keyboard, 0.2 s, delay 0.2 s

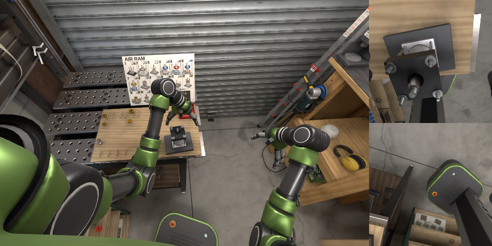R 350 679 310, 0 100 0, 47 0 -88, 126, tips 0 -75 146, 12 74 147, -12 74 147. L -11 683 461, 0 100 1, 99 0 -10, 126, tips 0 74 146, 12 -73 147, -12 -73 147. Base. Camera 859, 0 83 56, 100 0 0

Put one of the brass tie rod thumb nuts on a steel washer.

L> a23 r3 w5 q3 x21 thumb 0 -6 0 index 0 6 0 middle 0 6 0
